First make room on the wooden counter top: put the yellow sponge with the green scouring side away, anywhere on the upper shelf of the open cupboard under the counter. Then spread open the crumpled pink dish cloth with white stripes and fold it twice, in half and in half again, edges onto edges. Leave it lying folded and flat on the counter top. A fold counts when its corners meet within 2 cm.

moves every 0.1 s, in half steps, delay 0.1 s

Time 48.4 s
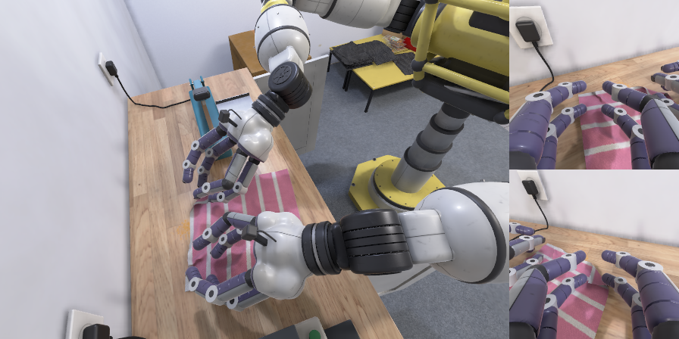C552 R455635343429550451443500582033t529470735i529529734m471530735r471471735e519580501 L464635293413548509510500600033t529530735i529471735m471471734r471530735e654605306

R504446507500502500500 L507446496500498500500
R515444508499504501500e511468506 L516444493500498503500
R536450510497506506500e513466505 L535452497500498506500
R561472509497508508500 L558470500500498508500
R575494509497510511500 L572490504501500510500
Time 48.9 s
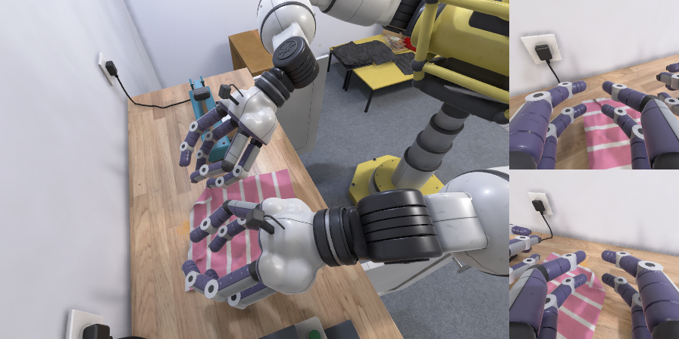C552 R459621345427548451445500583033t529470735i529529734m471530735r471471735e521573504 L468621292412547507508500600033t529530735i529471735m471471734r471530735e658598302

R589504510497514511500 L586500507502500511500
R597506510495516513500 L597506507502500511500e616466421
R597506510495516513500 L597506510502502511500e607460438
R592510510497514511500 L593508508501502510500e598468449
R580514509498514510500 L582516511501502507500e583500454
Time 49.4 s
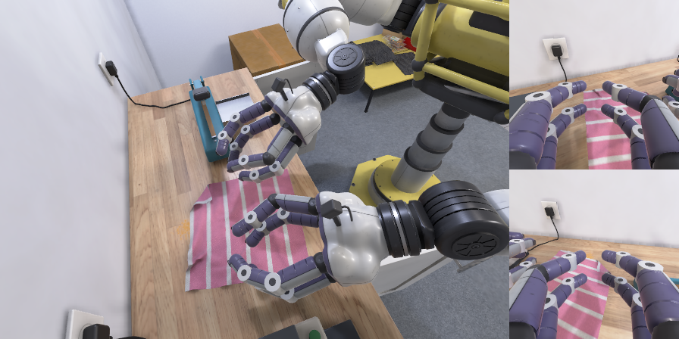C552 R482620349418537457453500588033t529471735i529529734m471530735r471471735e523569498 L491620293407535504504501600033t529530735i529471735m471471734r471530735e687586282

R575518509498514510500 L576522514503502506500e571548450
R571522508497514508500 L570532513505500506500e568576450
R563538509497514508500 L562544516504502507500e561588457
R562550513497512508500 L557550520501502510500e555600462
R551552510498510507500 L546550514e543600473
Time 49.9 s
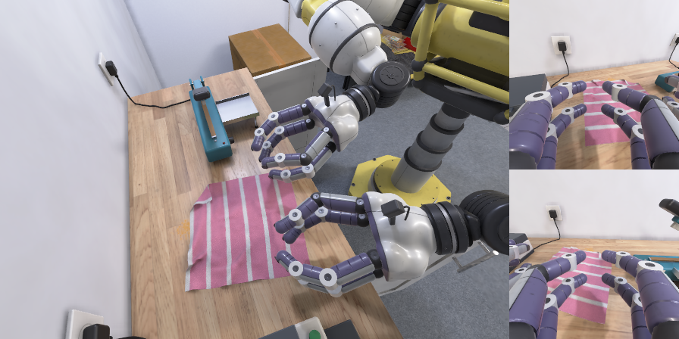C552 R501625352411528463462501592033t529471735i529529734m471530735r471471735e528568486 L510625296404528502502500600033t529530735i529471735m471471734r471530735e706598269

R534540507500508506500e521496450 L531538509501500507500e530582480
R515524505e521488467 L515520505e517544492
Le506516497
R500502500
L499502501
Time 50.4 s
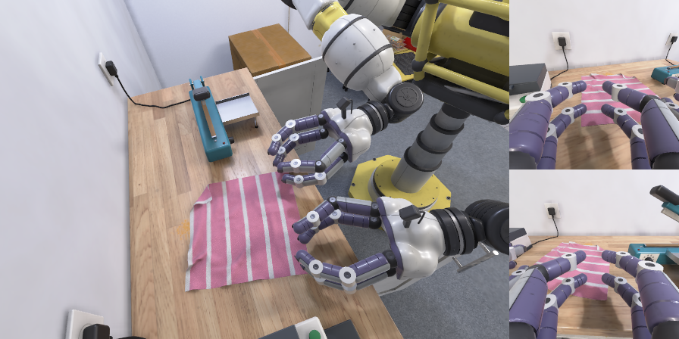C552 R509632354409523467466500594033t529471735i529529734m471530735r471471735e531569477 L518632298403524502502500600033t529530735i529471735m471471734r471530735e713614265

hold
hold
R500502500 L500502500
L500504500
R501500501
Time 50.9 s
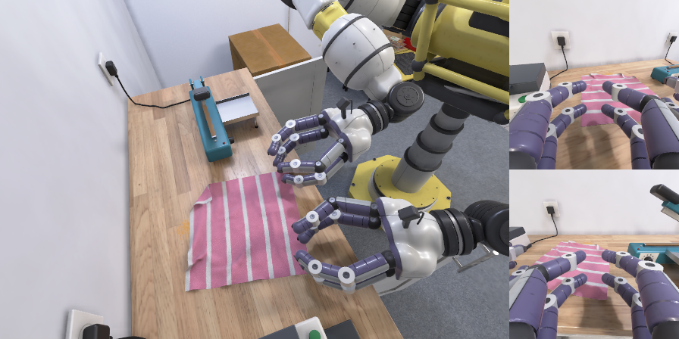C552 R509633354409524467466500594033t529471735i529529734m471530735r471471735e531569477 L517632298403524502502500600033t529530735i529471735m471471734r471530735e713614265

hold
hold
R500500500500502500500
R500508500 L500508500
R501520499 L500520500
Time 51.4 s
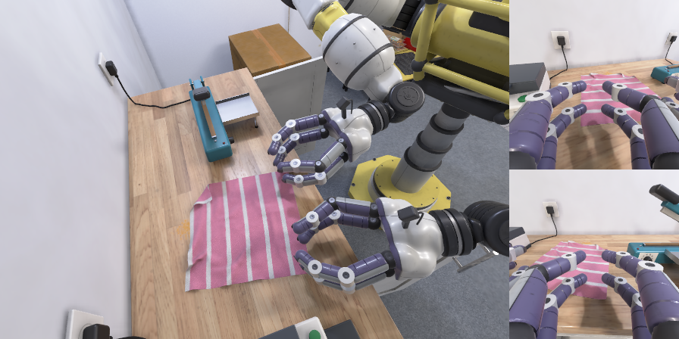C552 R509633354408524468467500594033t529471735i529529734m471530735r471471735e531569477 L517633298403524502502500600033t529530735i529471735m471471734r471530735e713615265

R501530501 L499530499
R501532501 L497532497
R503530503 L499530499
R503530503 L500530500
R501524501 L499522499
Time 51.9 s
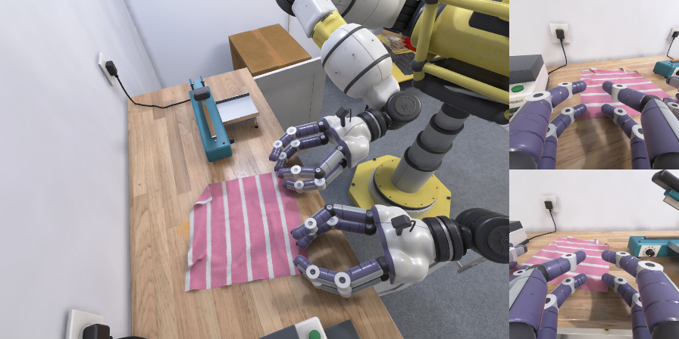C552 R510640355408524468467500594033t529471735i529529734m471530735r471471735e531573474 L517641298403524502502500600033t529530735i529471735m471471734r471530735e713620265

R500512500
hold
hold
R500506497t500506500i500495500m500495500r500505500 L500508500t500494500i500506500m500505500r500495500
R500506494 L500508503
Rt500506500i500495500m500495500r500505500 L500508503t500494500i500506500m500505500r500495500
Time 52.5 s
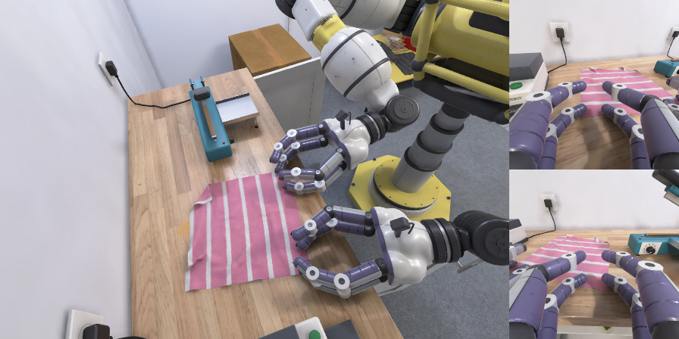C552 R510642355408524468467500594031t529472735i529528735m471529735r471472735e530574473 L517641298403524502502500600031t529528735i529472735m471471734r471529735e713623265

R502506496t500506500i500495500m500494500r500505500 L500508503t500494500i500506500m500505500r500494500
R502506496t500505500i500495500r500505500 L500508503t500495500i500506500m500505500r500494500
R500506494t500506500i500495500m500494500r500506500 L500508503t500494500i500506500m500505500r500494500
R500506494t500505500i500495500m500494500r500506500 L500508503t500494500i500506500m500505500r500493500
R500506494t500506500i500495500m500494500r500506500 L499508501t500494500i500506500m500505500r500493499
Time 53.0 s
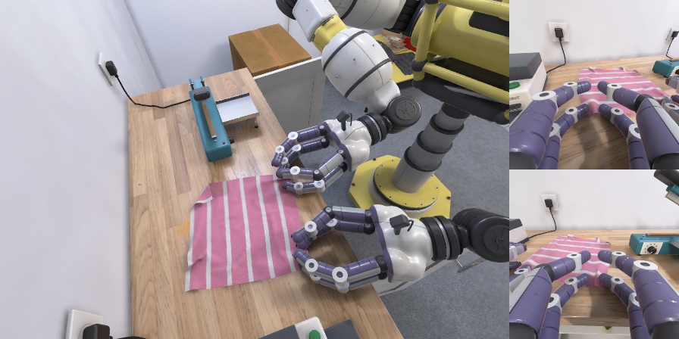C552 R510642354408524468467500594013t529482735i529520735m471522735r471478735e531574472 L517641299403524503502500600011t529518735i529482735m471479735r471523735e713623266

R502506493t500506500i500495500m500494499r500507499 L499508501t500494500i500506500m500505500r500493499
Rt500506500i500495500m500493499r500507499 L499508501t500494500i500506500m500506500r500493499
R502506496t500506500i500495500m500494499r500507499 L499508501t500494500i500506500m500506500r500493500
Rt500506500i500495500m500495500r500506500 Lt500494499i500507499m500506499r500493499
Ri500494499m500495500r500507499 Lm500506500r500492499
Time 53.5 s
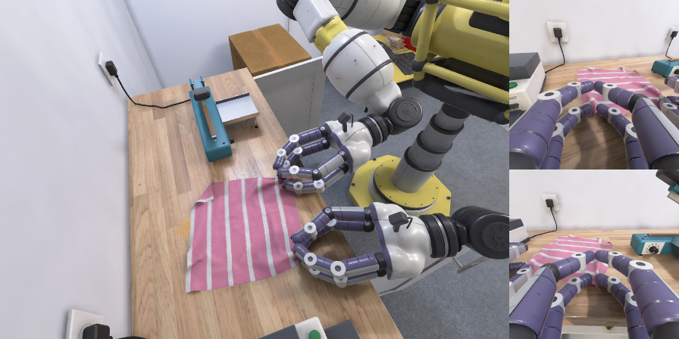C552 R511642352408524468467500594000t529491735i529514735m471514735r471484735e531575471 L517641301403524503502500600000t529510736i529488736m471486735r471516736e712624266

Ri500492499m500495500r500508499 Li500507498m500506500r500497499
Ri500491498m500494499r500503498 Lm500506500
Rt500504498i500495498m500497499r500505498 Lt500493497i500509496m500506497r500491496
Rt500511494i500486493m500487494r500515493 Lt500485493i500522490m500518491r500478491
Rt500520490i500472486m500475488r500529487 Lt500475487i500536481m500531483r500464482
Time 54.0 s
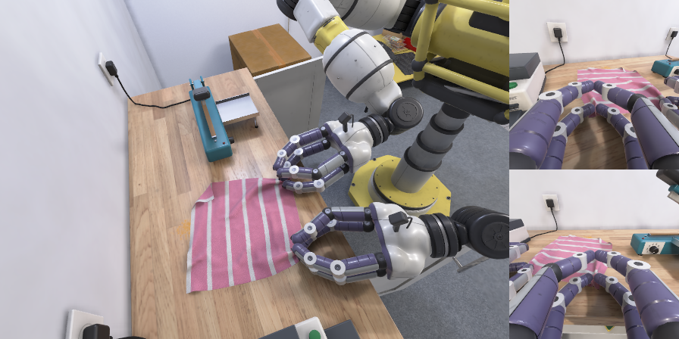C552 R511642352408524468467500594000t529492736i529513736m471511735r471485736e531575471 L517641301403524503503500600000t529509736i529489736m471490735r471515736e712624266

R499504499t500528485i500460478m500463479r500541478 L499508499t500469483i500544474m500540476r500455475
R499492499501498499500t500530483i500456475m500459476r500545475 L501496501t500469483i500544474m500541476
R497476497t500530483m500458476r500545475 L503480506500500497500i500544474
R497462500500496497500 L503462509499498496500e497454500
R500454500502496496500e502468526 L502452511499498496500e494444503
R500458500502496496500 L504460513500498494500
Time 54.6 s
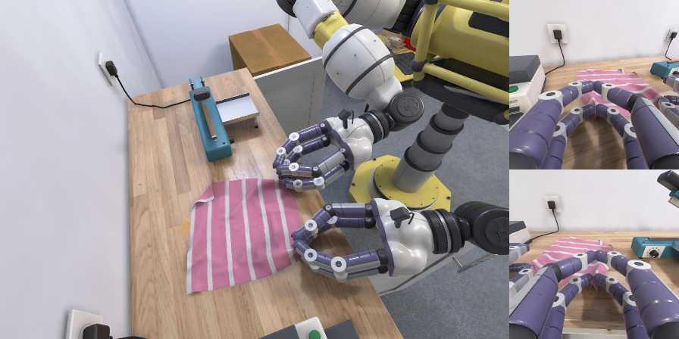C552 R511637352409525467466500594000t529494735i529512736m471511735r471486736e531572474 L518637301403525502502500600000t529508735i529490736m471491735r471515736e712620266

R499462496500496497500 L503466509
R499480499500498497500 L501478504
L500490503499500499500
hold
hold
